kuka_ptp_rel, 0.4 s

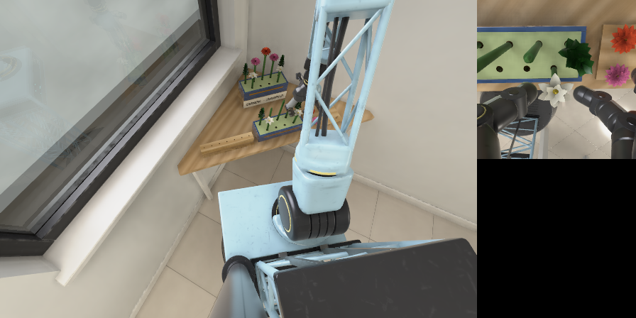R joints 1 30 -23 124 21 28 44, 551 -196 930, 1 -3 -100, 10 -99 3, 44, tips 0 -36 176, 30 97 176, 0 31 178, -30 106 172. Torso joints 538. Camera 0 193 1667, 42 -7 -90, -16 -99 0

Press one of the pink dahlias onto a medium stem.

PTP_REL {A1 -0.24, A2 -0.34, A3 -0.27, A4 -0.01, A5 -0.23, A6 0.34, A7 0.19}
GRIP(51.7)
SET_thumb({thumb_x 0.0, thumb_y -1.0, thumb_z 0.0})
SET_index({index_x 0.0, index_y 20.7, index_z -12.9})
SET_middle({middle_x 0.0, middle_y 3.9, middle_z 0.1})
SET_ring({ring_x 0.0, ring_y 8.7, ring_z -6.8})
